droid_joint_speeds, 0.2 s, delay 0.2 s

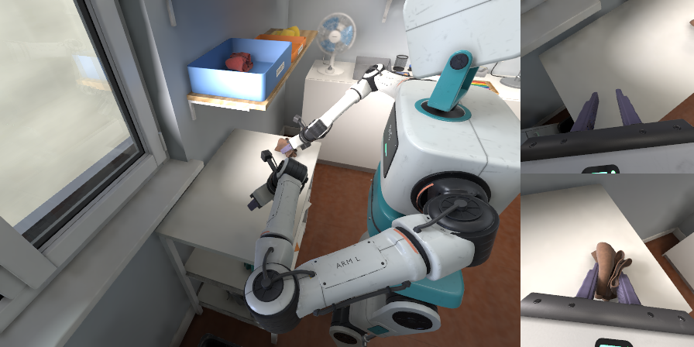R joints 68 68 -105 112 -159 64 104, 492 -421 798, 55 -34 -76, -52 -85 0, 34. L joints 72 36 -85 121 -133 75 60, 471 46 909, 47 -25 -85, -46 -89 0, 40. Torso joints 375. Base. Camera 254 578 1545, 27 -70 -66, -94 -34 -2

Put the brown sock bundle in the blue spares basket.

[0.06, 0.16, 0.05, 0.23, -0.02, 0.08, -0.07, 0.75, 0.00, 0.00, 0.00, 0.01, 0.00, 0.00, 0.00, 0.69, 0.000, 0.000, 0.000, 0.00]
